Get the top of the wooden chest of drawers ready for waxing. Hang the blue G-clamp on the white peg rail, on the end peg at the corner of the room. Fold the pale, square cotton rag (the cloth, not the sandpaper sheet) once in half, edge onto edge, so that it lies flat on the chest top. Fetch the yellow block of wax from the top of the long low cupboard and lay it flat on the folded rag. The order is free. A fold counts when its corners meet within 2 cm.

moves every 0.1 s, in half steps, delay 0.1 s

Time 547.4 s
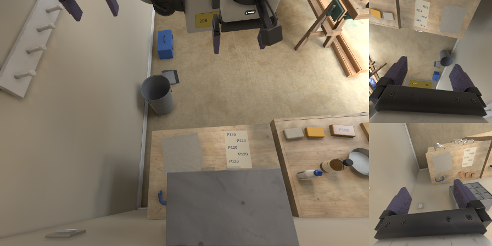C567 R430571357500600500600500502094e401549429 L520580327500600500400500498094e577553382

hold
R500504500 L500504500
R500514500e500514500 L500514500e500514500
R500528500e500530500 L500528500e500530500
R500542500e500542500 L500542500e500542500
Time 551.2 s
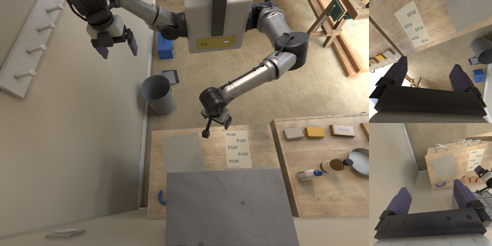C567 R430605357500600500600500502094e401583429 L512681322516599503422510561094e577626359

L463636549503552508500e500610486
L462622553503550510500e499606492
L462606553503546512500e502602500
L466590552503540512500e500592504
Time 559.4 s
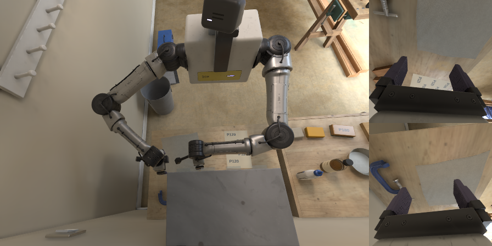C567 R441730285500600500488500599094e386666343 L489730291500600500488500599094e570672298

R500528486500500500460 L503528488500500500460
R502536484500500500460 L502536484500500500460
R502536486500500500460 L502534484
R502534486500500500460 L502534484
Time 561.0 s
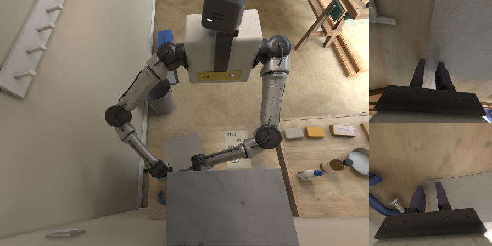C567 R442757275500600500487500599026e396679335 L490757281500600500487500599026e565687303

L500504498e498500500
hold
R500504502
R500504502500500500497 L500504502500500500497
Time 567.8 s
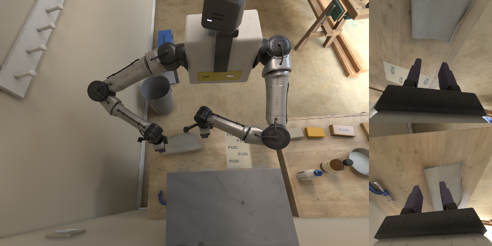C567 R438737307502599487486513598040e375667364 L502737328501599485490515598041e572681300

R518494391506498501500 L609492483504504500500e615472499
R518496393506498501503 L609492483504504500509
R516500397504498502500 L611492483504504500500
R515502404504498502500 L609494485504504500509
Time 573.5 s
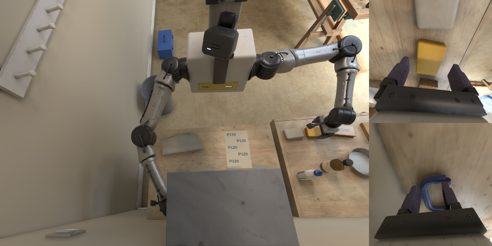C567 R459749235500600500486500599049e428690310 L660748329500600500506500600086e672676406

R559510489500502500500 L500522498e501506492
R553514492 L502520498e501506492
R542522495 L500520498e501504494
R524528497 L500516500
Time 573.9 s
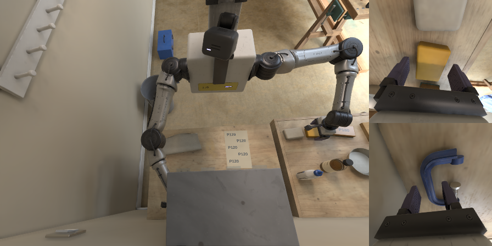C567 R471752233500600500489500599049e439693307 L660753328500600500507500600086e672677404

R508532499 L498514502
R500524500 L500508502
L500504500
hold
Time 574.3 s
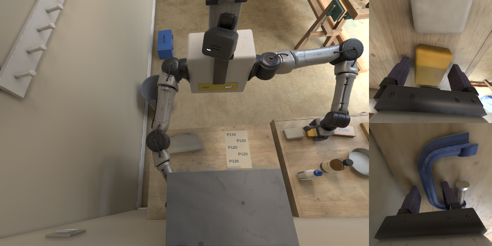C567 R474758233500600500489500599049e443696306 L660755329500600500507500600086e672677403

R498498500500500500460 L500500498500500500460
R498500500500500500460 L500500500500500500460
R500500500500500500460 L500500500500500500460
hold
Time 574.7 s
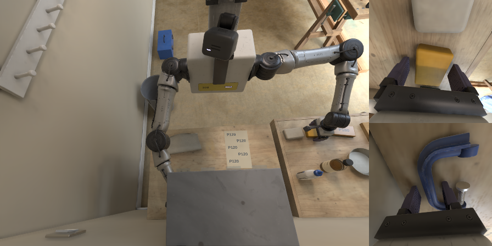C567 R474758232500600500489500599049e443696306 L660756328500600500507500600086e672677403

L500500500500500500460
R500500500500500500460 L498500500500500500460
R498500500500500500467 L498500500500500500460
L500500500500500500490
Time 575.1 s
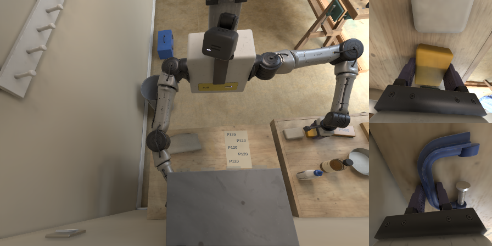C567 R474758232500600500489500599024e443696306 L660756328500600500507500600060e672677403

L500500500500500500490
L500500500500500500490
R498496500 L500496500
R496480502e490480497 L500480500
R489464505e474476503 L500460500
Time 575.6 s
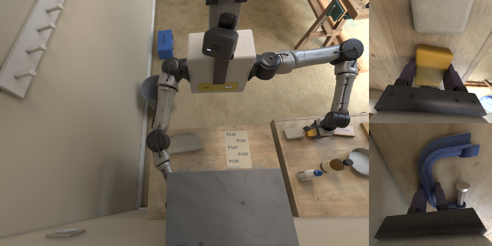C567 R474758233500600500489500599022e442696306 L660755328500600500507500600059e672677403

R467462514e449478510 L500446498
R442476525e426488523 L500440498
R427484535e417490528 L498450500
R424486537e419490532 L498462500
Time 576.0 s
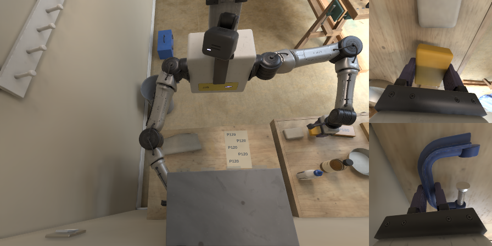C567 R468752235500600499489501599022e433692308 L660745328501600500507500600059e672677406

R426480535e423486533 L500480498
R429470532
R431460532
R433454532
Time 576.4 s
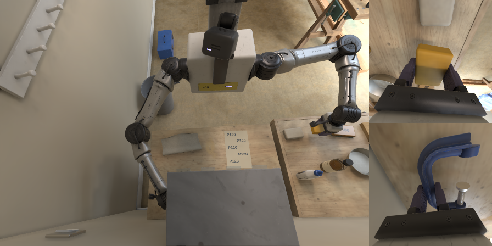C567 R453748243500600500489500599022e416689315 L660740329500600500507500600059e672677407

R446458524
R462468517
R481482508
hold
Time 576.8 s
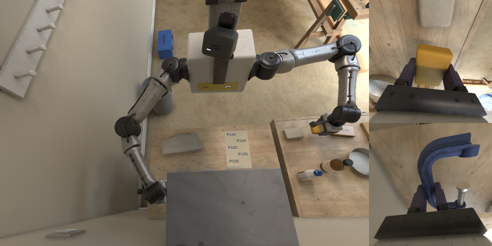C567 R441741248500600500489500599022e406686321 L660741329500600500507500600059e672677407

hold
hold
L476484499
R500498500 L449470496
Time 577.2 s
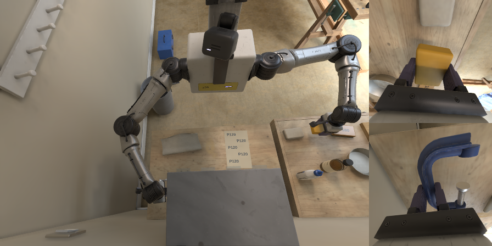C567 R440740249500600500489500599022e405685322 L660740329500600500507500600059e672677407

L418466489e503504477
L401474483500498502500e505508459
L389482479
L387492477500498500500
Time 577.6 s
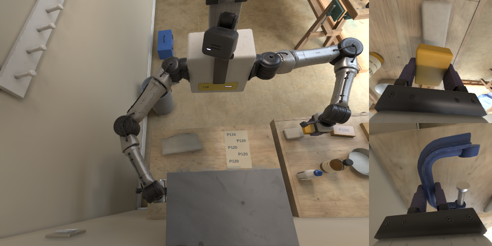C567 R440740249500600500489500599022e405685322 L643734326500600500506500600059e672677403

R500498500502500500500 L386496475500496500500
L386496473
L386496473500496502500
R500496498 L384496475
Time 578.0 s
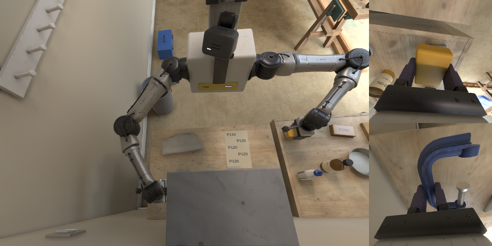C567 R440740249500600500489500599022e405685322 L619733321501600500504500600059e673676385

L387496477500498502500
L387496477500498500500
L385498477500496500500e450496365
L385498479e438494366
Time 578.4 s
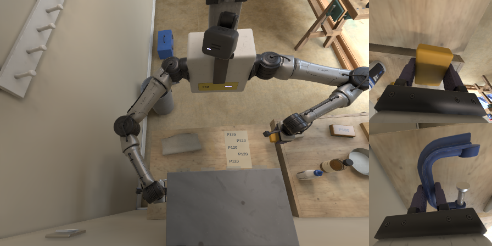C567 R441740249500600500489500599022e405685322 L596733317501600500502500600059e668675359

L385498483500496502500e427494374
L386498485500496502500e418498381
L384498489500496502500e408500388
L382500491500496500500e399502393
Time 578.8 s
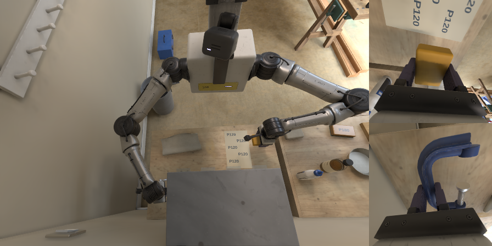C567 R441740249500600500489500599022e405685322 L572733313500600500499500600059e654674332

L382500493
L385502495500498500500
L385502497500496502500
L385502501
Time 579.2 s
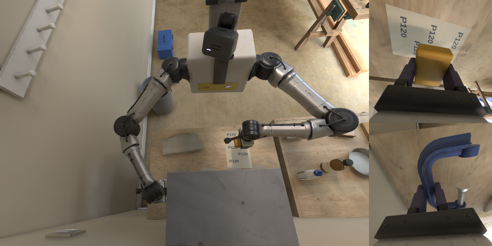C567 R440740249500600500489500599022e405686322 L545733312501600501496499600059e626676308

L384502503498496502500
L384504505498496500500e380506456
L384506507500496500500e377504464
Re500496500 L386506509500496500500
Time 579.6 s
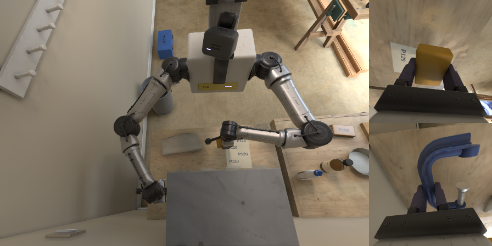C567 R440740249500600500489500599022e405685322 L524734313501600500494500600059e607678300

L387506511500496502500
L385502511498496502500
L385508511
L385504513500496500500
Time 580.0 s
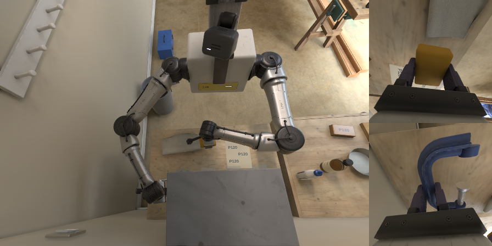C567 R440740249500600500489500599022e405685322 L500736316501600500491500600059e582679296

L385504513
L389508511500496502500
L396520508498496502500
L408534505
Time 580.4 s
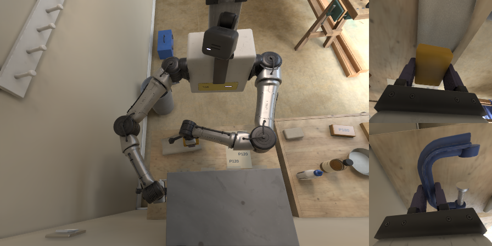C567 R440740249500600500489500599022e405685322 L477737319500600501488499599059e558682298

L428552502
L449564498
L469562496
L481550496
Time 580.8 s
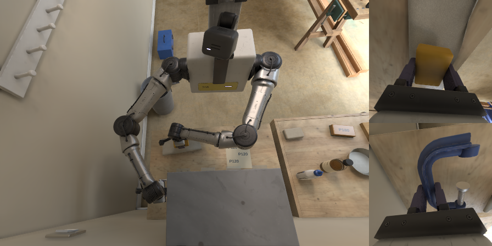C567 R440740249500600500489500599022e405685322 L463748320500600500487500599059e543688304

L491538495e489516507
L498530496e493512505
L500516496e498506502
hold
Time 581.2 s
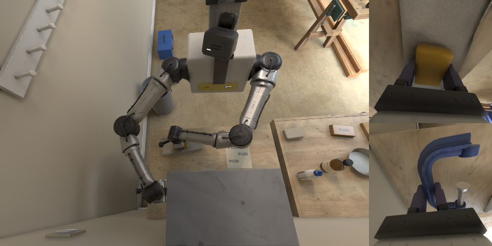C567 R440740249500600500489500599022e405685322 L461755319500600500487500599059e540693306

hold
hold
L502506498500500500517
hold
hold
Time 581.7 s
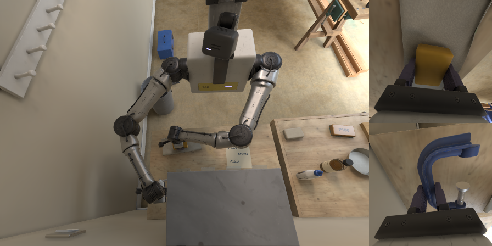C567 R440740249500600500489500599022e405685322 L461755319500600500487500599059e540693306

hold
hold
hold
L500496498
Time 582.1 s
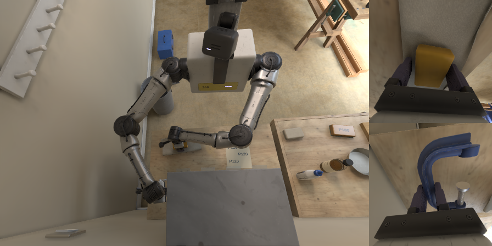C567 R440740249500600500489500599022e405685322 L461756319500600500487500599076e540693306

L504474500
L512450499
L528426499
L544416499
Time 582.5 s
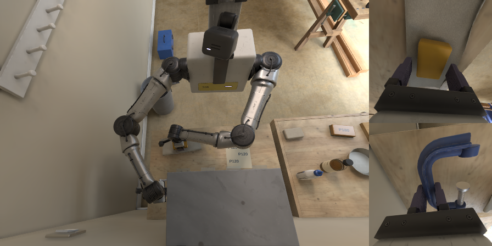C567 R440740249500600500489500599022e405685322 L463749319500600500487500599076e541690305

L562418499e559448471
L577426501e569450472
L583428500
L583430500
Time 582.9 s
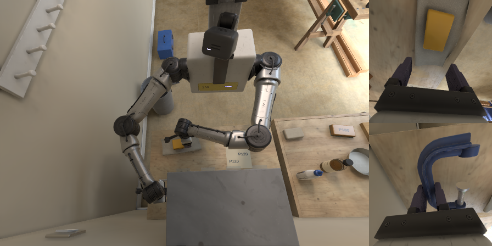C567 R440740249500600500489500599022e405685322 L476733319500600500487500599076e553680300

L581432501
L575438501
L558450499
L542466499
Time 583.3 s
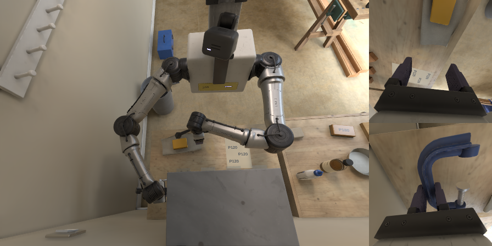C567 R440740249500600500489500599022e405685322 L492719320500600500487500599076e569672296

L522482499
hold
hold
hold
B497500497
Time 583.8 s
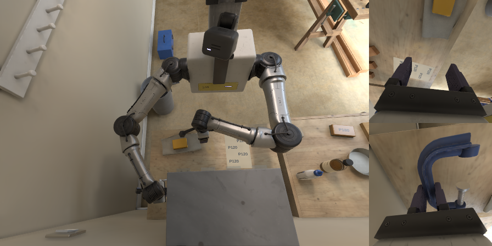C567 R440740249500600500489500599022e405685322 L496716320500600500487500599076e574670296

B491499487
B481498472
B471498456
B461497443
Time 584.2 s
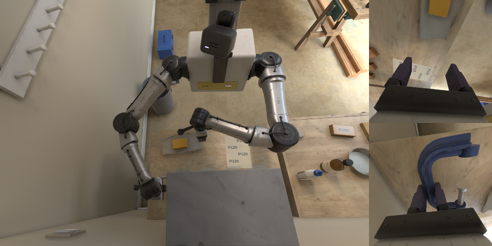C567 R435740254500600500492500600022e402685329 L493716323500600500491500600076e570670297

B455494434
B451490427
B449488424
B450486423
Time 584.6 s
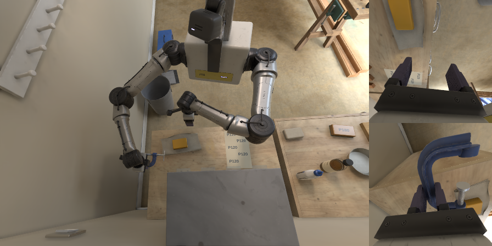C567 R409740291500600500511500599022e390685370 L478716348500600500509500600076e549670308

B453483427
B459482434
B466483444
B475486456
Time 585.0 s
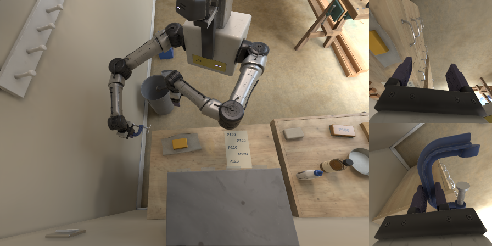C567 R383740339500600500531500595022e381685420 L463716380500600500530500596076e524670326

B484491470
B492496486
hold
hold
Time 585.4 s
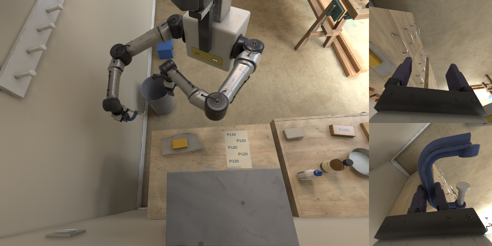C567 R374740362500600500540500592022e380685442 L457716395500600500539500592076e513670335

hold
hold
hold
hold
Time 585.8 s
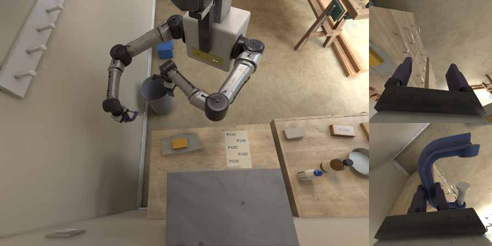C567 R374740360500600500540500592022e380685441 L457716394500600500538500592076e513670334

hold
R497472494501498510500
R499444490502498520500
R498416482503496528500
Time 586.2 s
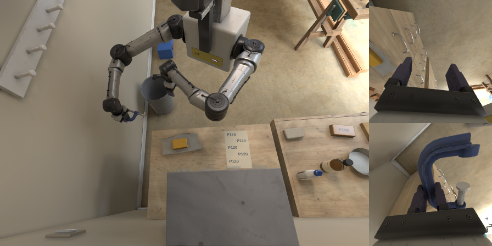C567 R374739360498600500540501592022e380684441 L457716394500600500538500592076e513670335

R498404480506496534500
R498396480506496536500
R498396482506496538500e513438474
R498398482504494538500e515436474
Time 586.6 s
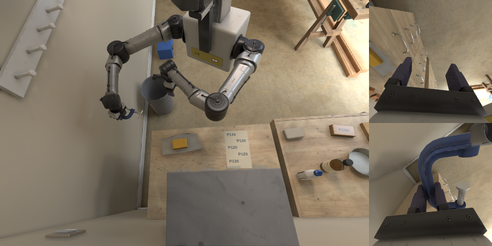C567 R373721357475597502536507593022e381674437 L457716394500600500538500592076e513670335

R498398480504494538500e519438472
R497396478506496536500e523440473
R497392478506496538500
R495390478504496538500
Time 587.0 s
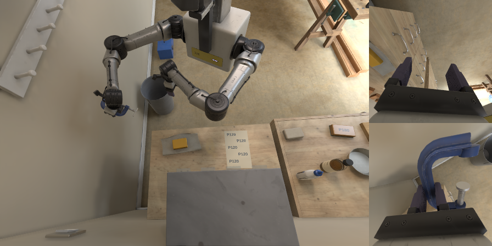C567 R373700353450587504530513595022e384662432 L457716394500600500538500592076e513670335

R495388478504496538500
R493386479504496538500
R493384479504494538500
R493384479504494538500e536438482
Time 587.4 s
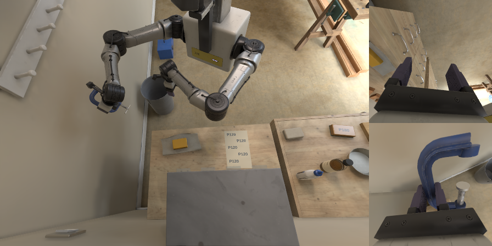C567 R372677348428570504523517596022e390650427 L457716394500600500538500592076e513670335

R493384479504496536500e538440481
R493382477504496536500e542444479
R491382477504496536500e540450483
R491384477504496536500e542454483
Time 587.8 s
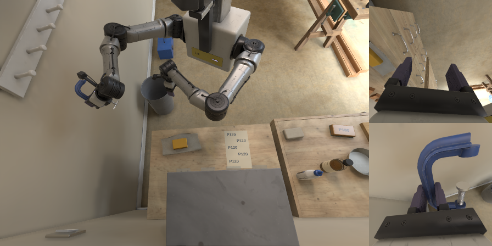C567 R370653344413549503514520597022e398638423 L457716394500600500538500592076e513670335

R489382477504496536500e543458485
R489384477506494536500e542462483
R491382477504494534500e542466483
R491386477504494534500e544470481
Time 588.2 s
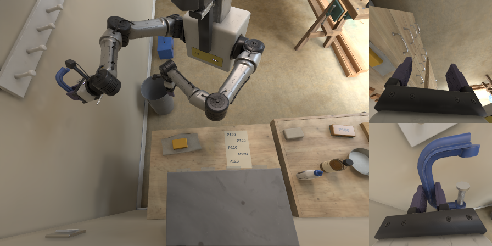C567 R368627339403522501505519598022e409628418 L457716394500600500538500592076e513670335

R492394479504496532500e542476481
R494416483503496526500e534484484
R497440488502498518500
R497470494
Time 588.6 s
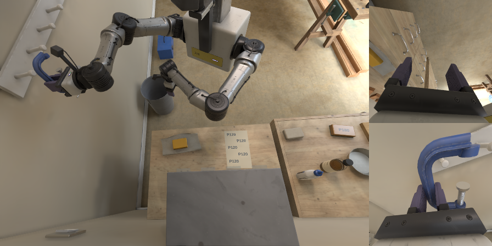C567 R367608335400504499500518598022e415624415 L457716394500600500538500592076e513670335

hold
hold
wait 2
R500498498
R498498496
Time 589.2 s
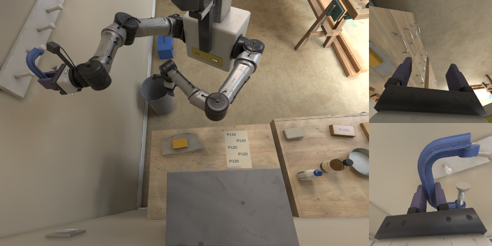C567 R367605334400501499499518598022e417624414 L457716394500600500538500592076e513670335

R498498496502498502500
hold
R500498502500500502500
hold
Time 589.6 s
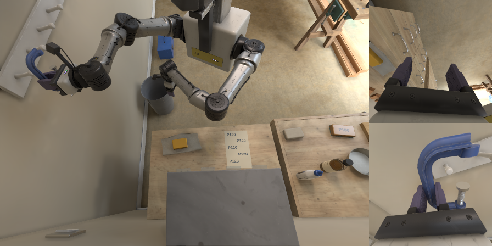C567 R366605334400500498498517599022e417624414 L457716394500600500538500592076e513670335

R496500500
R480510502
R460524507
R447534510
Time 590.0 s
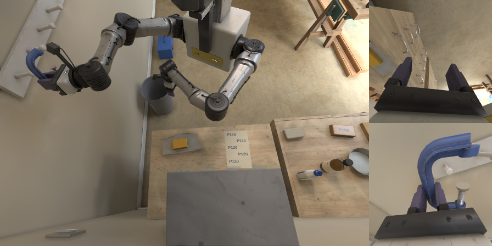C567 R365606334400500498498518598022e416625414 L457716394500600500538500592076e513670335

R441536513
R441536513
R441534511
R443524509
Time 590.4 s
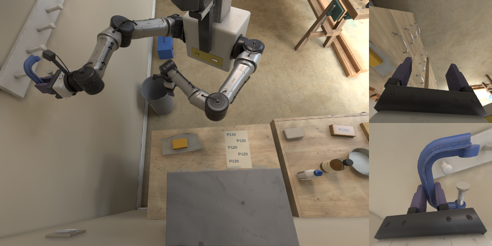C567 R352614337400500498498518598022e408630418 L457716394500600500538500592076e513670335

R446516504
R448506504
R448504502
R452504502
